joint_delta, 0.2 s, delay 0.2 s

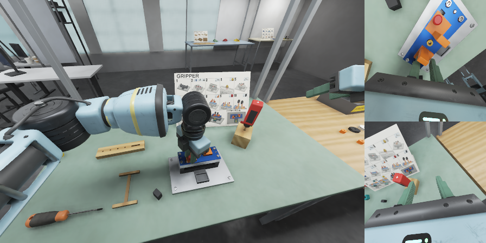R joints 143 79 -91 118 -107 79 -132, 523 -422 313, 71 -11 -70, -15 -99 0, 54. L joints 117 8 -90 93 92 -91 31, 448 -30 102, -2 1 -100, -81 -58 0, 22. Torso joints 419. Base. Head 0 40. Camera 193 0 485, 76 0 -64, 0 -100 0

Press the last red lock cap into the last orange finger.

L501501501501501499500492 B500500500 E501500
